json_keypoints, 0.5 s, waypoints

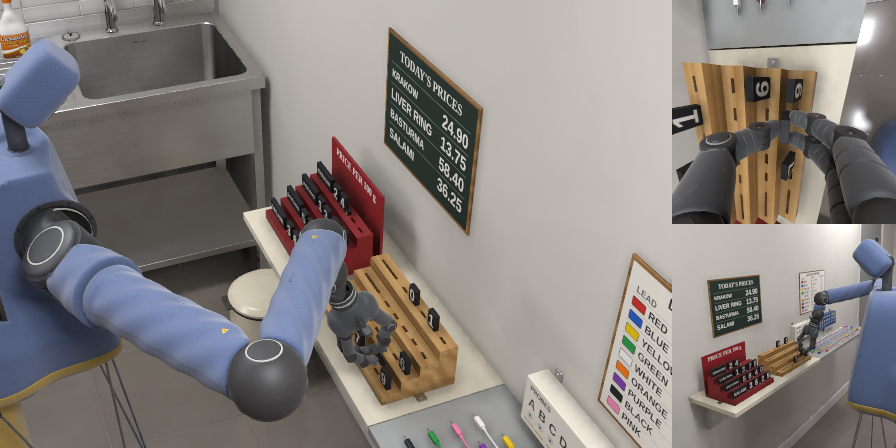R 637 -429 92, 41 -3 -91, -91 8 -41, 7, tips 0 -14 175, 15 15 177, -15 16 177. Base. Camera -111 -1680 1449, 38 72 -58, 89 -46 1
{"arm": {"points": [587.1, -425.4, 201.3, 649.1, -430.2, 97.7, 624.4, -428.1, 86.4], "thumb": [0.0, -14.1, 174.6], "index": [15.2, 15.3, 177.3], "middle": [-15.2, 16.0, 177.1]}, "base": [0.0, 0.0, 0.000]}

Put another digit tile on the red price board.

{"arm": {"points": [610.1, -354.6, 272.8, 668.5, -359.7, 167.6, 650.4, -358.2, 159.4], "thumb": [0.0, -3.6, 170.5], "index": [15.2, 4.6, 173.4], "middle": [-15.2, 6.1, 173.2]}}
